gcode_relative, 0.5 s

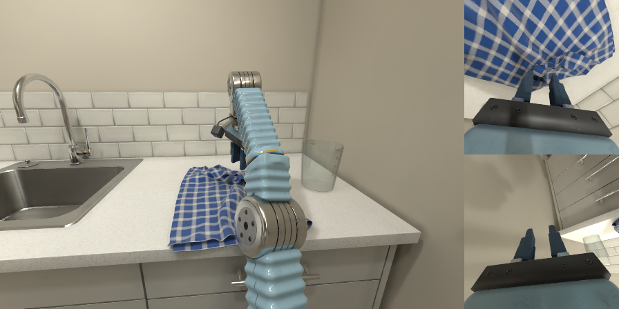R 306 139 990, 37 53 -76, -82 58 0, 30. L 55 664 1006, 0 28 -96, -49 83 24, 34. Camera -20 95 1204, 9 95 -29, 100 -9 0

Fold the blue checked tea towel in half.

T2 G91 G1 X-8.8 Y15.9 Z-4.3 A1.4 B-6.6 C17.3 S34.2
